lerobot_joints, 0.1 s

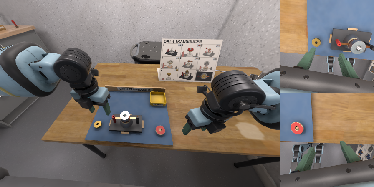R joints 123 52 -86 133 -87 93 -113, 381 -195 121, 0 0 -100, 26 -97 0, 67. L joints 129 47 -90 123 97 -92 68, 429 186 143, 0 0 -100, -13 -99 0, 62. Torso joints 326. Base. Camera 220 5 477, 69 4 -72, 6 -100 0
{"right_j1.pos": 122.8, "right_j2.pos": 51.7, "right_j3.pos": -86.0, "right_j4.pos": 133.3, "right_j5.pos": -86.8, "right_j6.pos": 92.9, "right_j7.pos": -113.3, "right_grip.pos": 61, "left_j1.pos": 129.2, "left_j2.pos": 47.3, "left_j3.pos": -89.9, "left_j4.pos": 122.6, "left_j5.pos": 96.7, "left_j6.pos": -91.8, "left_j7.pos": 68.2, "left_grip.pos": 56, "t1.pos": 325.9, "forward.pos": 0.0, "left.pos": 0.0, "turn_left.pos": 0.0}

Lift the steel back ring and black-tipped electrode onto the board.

{"right_j1.pos": 122.8, "right_j2.pos": 51.7, "right_j3.pos": -86.0, "right_j4.pos": 133.3, "right_j5.pos": -86.8, "right_j6.pos": 92.9, "right_j7.pos": -113.3, "right_grip.pos": 61, "left_j1.pos": 128.7, "left_j2.pos": 43.3, "left_j3.pos": -89.3, "left_j4.pos": 121.1, "left_j5.pos": 96.5, "left_j6.pos": -91.9, "left_j7.pos": 62.4, "left_grip.pos": 57, "t1.pos": 326.0, "forward.pos": -0.2, "left.pos": -0.1, "turn_left.pos": 0.0}
